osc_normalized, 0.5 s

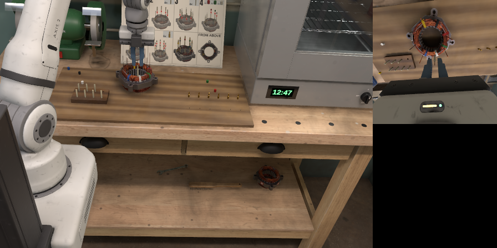R 546 -200 140, 0 0 -100, 2 -100 0, 14. Base. Camera -548 -306 767, 77 -6 -63, -1 -100 7

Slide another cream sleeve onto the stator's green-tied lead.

[-0.172, 0.304, 0.066, 0.000, 0.000, 0.000, 0.75, 0.000, 0.000, 0.000]
